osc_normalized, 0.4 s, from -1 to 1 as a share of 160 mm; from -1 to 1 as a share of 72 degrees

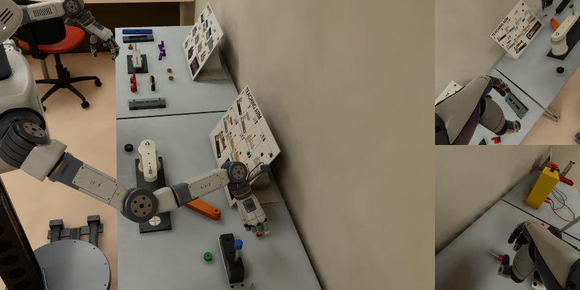R 697 -473 58, 33 -4 -94, -12 -99 -1, 14, tips 17 26 106, 17 68 108, 6 43 74, -10 41 66, -21 39 60. L 421 410 305, 0 0 -100, -82 58 0, 65, tips 15 -7 125, 24 -87 126, 7 -87 126, -10 -41 66, -22 -39 60. Base. Camera 146 -1116 1119, 37 66 -65, 90 -44 6

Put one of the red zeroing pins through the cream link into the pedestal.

[-0.003, -0.001, -0.108, -0.001, -0.002, -0.028, 0.70, 0.000, 0.000, 0.000, 0.000, 0.000, 0.000, 0.000, 0.000, 0.000, 0.000, 0.000, 0.000, 0.000, 0.000, 0.000, 0.000, 0.000, 0.000, 0.000, 0.000, 0.000, -0.34, 0.000, 0.000, 0.000, 0.000, 0.000, 0.000, 0.000, 0.000, 0.000, 0.000, 0.000, 0.000, 0.000, 0.000, 0.000, 0.000, 0.000, 0.000]
